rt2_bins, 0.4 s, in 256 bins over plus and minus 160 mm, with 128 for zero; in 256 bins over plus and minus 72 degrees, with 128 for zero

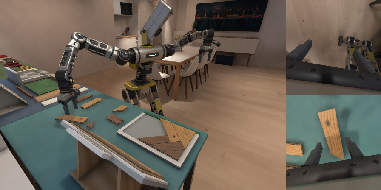R 153 -632 75, 1 0 -100, 66 -75 0, 62. L 297 396 251, 0 0 -100, 0 -100 0, 110. Base. Camera 1003 -712 531, -74 51 -44, 57 82 -1

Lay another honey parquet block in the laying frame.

0 124 126 123 128 128 128 112 128 128 128 128 128 128 0 128 128 128
